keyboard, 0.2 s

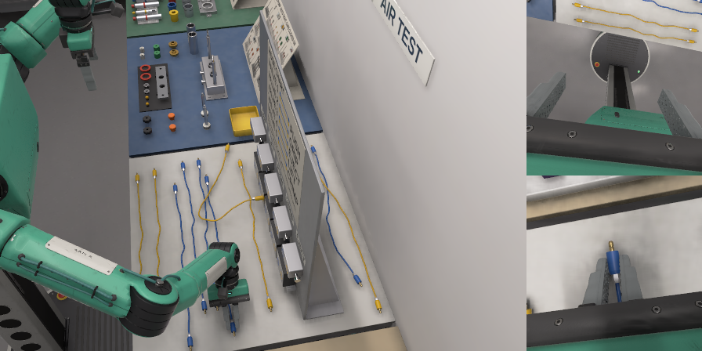R -83 1339 608, 11 82 -56, -98 0 -19, 14. L -412 752 988, 0 100 0, 19 0 -98, 110. Base. Camera 1355, 0 76 65, 100 0 0

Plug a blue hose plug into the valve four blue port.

R> a1 r7 x14
